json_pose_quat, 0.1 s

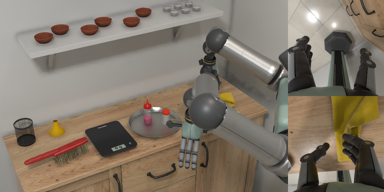R 453 -536 862, 0 0 -100, -73 -68 0, 34, tips 0 -27 145, 23 25 146, 0 25 147, -23 25 147. L 416 70 939, 0 0 -100, 0 -100 0, 126, tips 0 76 145, 23 -74 147, 0 -74 147, -23 -74 147. Camera 207 1291 1929, 26 -82 -52, -96 -29 -2
{"right": {"position": [0.453, -0.536, 0.862], "rotation": [0.002, 0.916, -0.400, 0.001], "gripper": 0.034, "thumb": [0.000, -0.027, 0.145], "index": [0.023, 0.025, 0.146], "middle": [0.000, 0.025, 0.147], "ring": [-0.023, 0.025, 0.147]}, "left": {"position": [0.416, 0.070, 0.939], "rotation": [0.001, -1.000, 0.000, 0.001], "gripper": 0.126, "thumb": [0.000, 0.076, 0.145], "index": [0.023, -0.074, 0.147], "middle": [0.000, -0.074, 0.147], "ring": [-0.023, -0.074, 0.147]}}

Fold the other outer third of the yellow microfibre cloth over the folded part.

{"right": {"position": [0.452, -0.536, 0.872], "thumb": [0.000, -0.026, 0.145], "middle": [0.000, 0.025, 0.146], "ring": [-0.023, 0.025, 0.146]}, "left": {"position": [0.415, 0.070, 0.939]}}
